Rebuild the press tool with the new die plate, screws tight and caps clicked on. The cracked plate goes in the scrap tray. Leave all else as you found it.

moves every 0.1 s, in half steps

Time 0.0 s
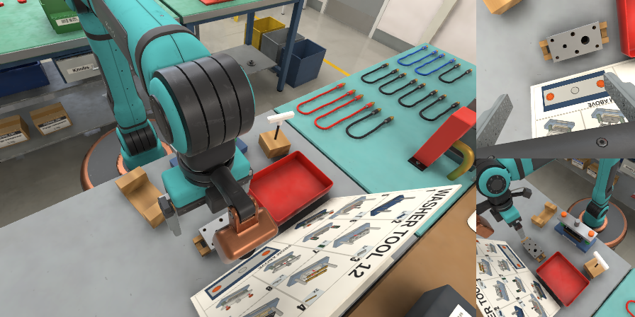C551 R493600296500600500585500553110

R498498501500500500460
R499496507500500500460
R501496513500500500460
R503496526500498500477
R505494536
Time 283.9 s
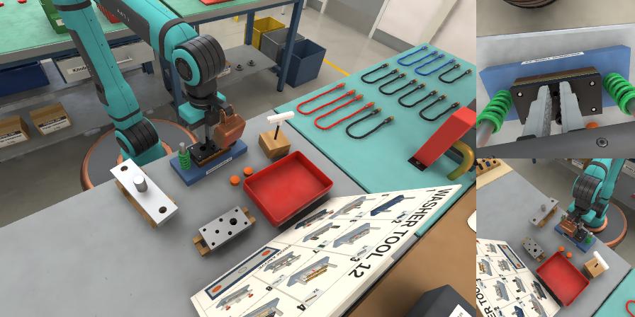C551 R484629367501600500570499571012

R499498503500460500500
R499498503500460500500
R498498501499460498500
R498498501499460498500
R498498501499460498497
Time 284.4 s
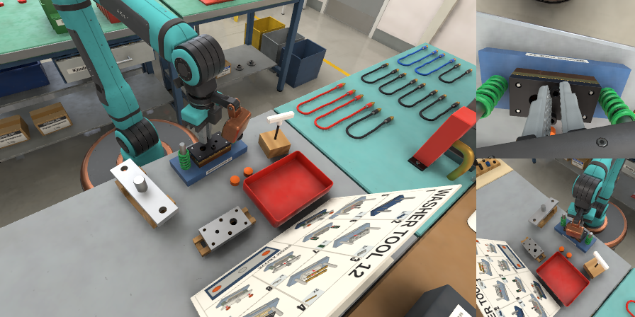C551 R484629367502600500547499588012

R498498501500460500500
R498498501500460500500
R498498501500464500500
R498498501500474500500
hold
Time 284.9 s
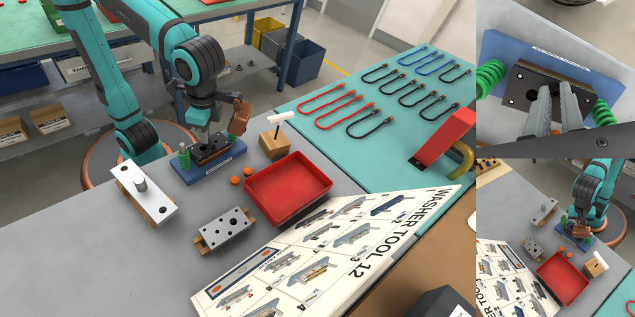C551 R484629367502600501523499597012

hold
hold
hold
R499498503500482500500
R499498503500452500500
R499498503499422498500
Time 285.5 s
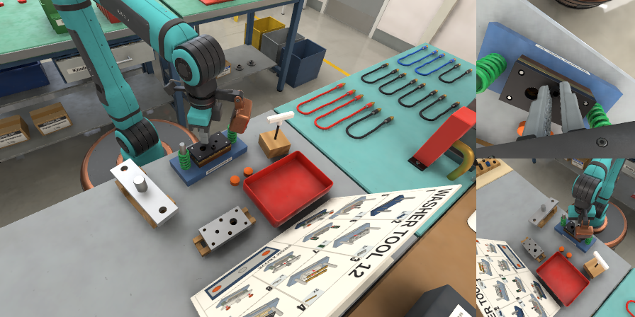C551 R484629367501600501508499600012

R498498501499408498500
R498498501499404498500
R498498501500404500500
R498498501500404500500
R498498501500404500500
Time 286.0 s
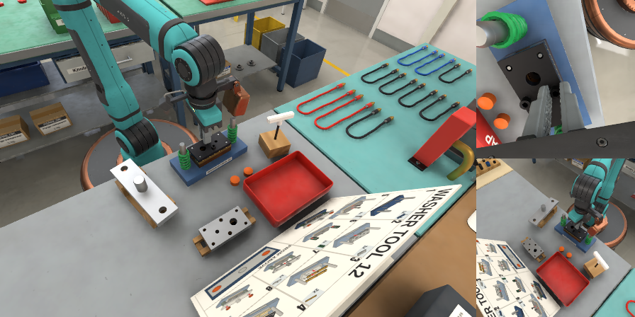C551 R484629367501600501442500582012

R498498501499404498500
R498498501499404498500
R498498501499404498500
R498498501500404500500
R498498501500404500500
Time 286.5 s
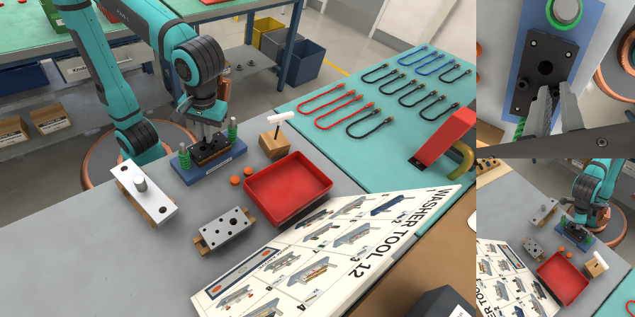C551 R484629367501600502405501532012

R498498501498404501500
R498498501497404499500
R498498501499422498500
hold
R498498501500482500500
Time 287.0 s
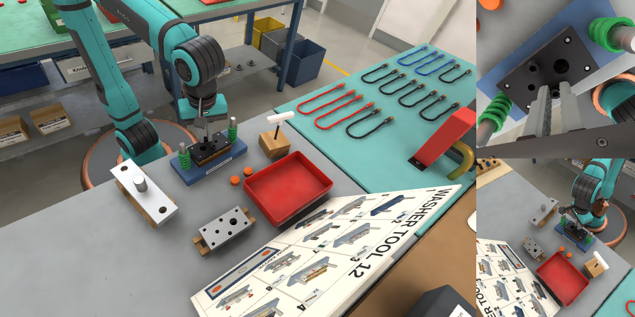C551 R484629367501600502404501471012

hold
hold
R498498501500500500500
hold
R498496501
hold
hold
R498498501
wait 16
R498498501500500500508
hold
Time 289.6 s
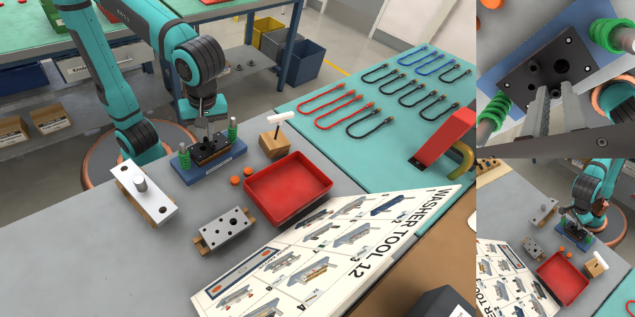C551 R484629366501600502404501471020

hold
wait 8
R499498503500510500500
R499498503500534500500
R499498503500558500500
R498498501500574500500
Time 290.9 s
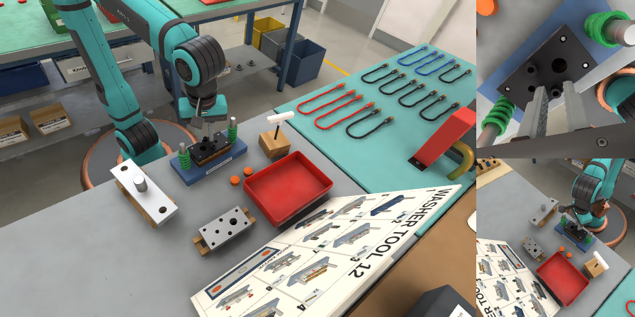C551 R484629367501600502401501485020

R498498501500578500500
R498498501500580500500
R500498500500580500500
R500498500500580500500
R500498500501580502500
